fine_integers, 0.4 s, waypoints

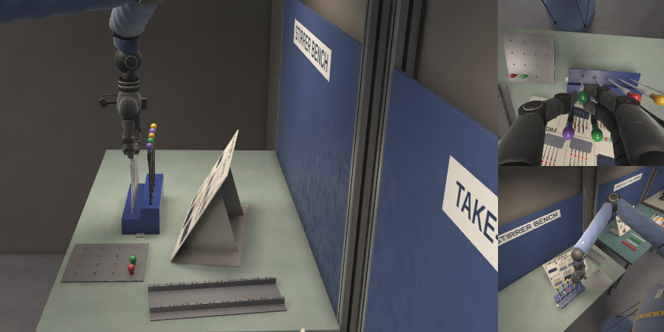R 630 -30 254, 0 0 -100, 29 96 0, 8, tips 0 -16 176, 15 14 179, -15 15 178. Base. Camera 268 -1819 866, 36 87 -34, 93 -37 3
63015,-2999,25362,-4580,-31062,4,751,0,-1594,17645,1517,1356,17862,-1517,1458,17796,0,0,0

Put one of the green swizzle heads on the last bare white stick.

63163,-2628,24962,-4578,-31057,19,0,0,-1041,17426,1517,922,17656,-1517,1069,17647,-1,1,-2
